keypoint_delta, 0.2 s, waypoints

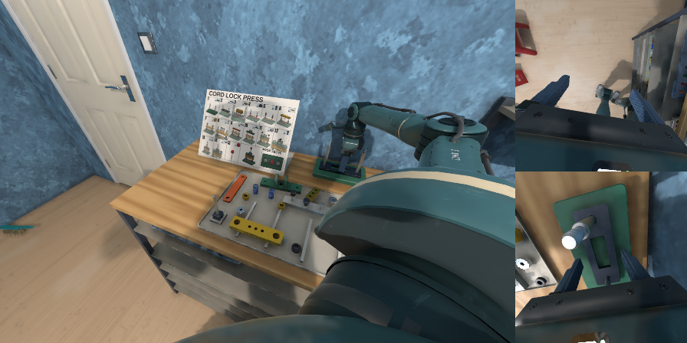R 338 436 611, 0 100 0, 38 0 93, 70. L -448 279 -38, -14 99 11, 62 0 79, 110. Base. Head -42 38. Camera 1316, 0 62 79, 100 0 0

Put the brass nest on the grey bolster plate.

R490478488511499517488499483 L500500500 B500500500 E500500
